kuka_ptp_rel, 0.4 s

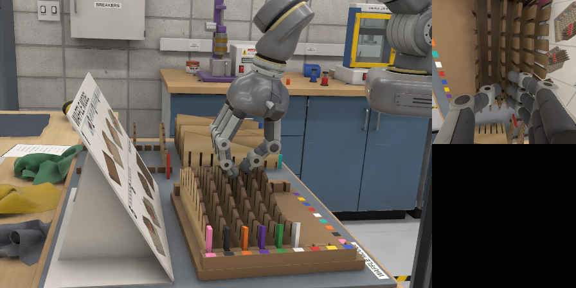R joints -30 40 35 104 -65 55 55, 418 443 141, 23 -4 -97, 88 43 19, 10, tips 0 -18 175, 30 16 178, 0 16 178, -30 16 178. Torso joints 863. Base. Camera 275 1353 428, 19 -94 -27, -98 -21 5

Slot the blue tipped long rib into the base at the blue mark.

PTP_REL {A1 6.83, A2 -2.35, A3 0.63, A4 -0.54, A5 3.59, A6 1.19, A7 -9.89}
GRIP(15.8)
SET_thumb({thumb_x 0.0, thumb_y -1.0, thumb_z 0.3})
SET_index({index_x 0.0, index_y 1.4, index_z 0.0})
SET_middle({middle_x 0.0, middle_y 1.4, middle_z 0.0})
SET_ring({ring_x 0.0, ring_y 1.4, ring_z 0.0})
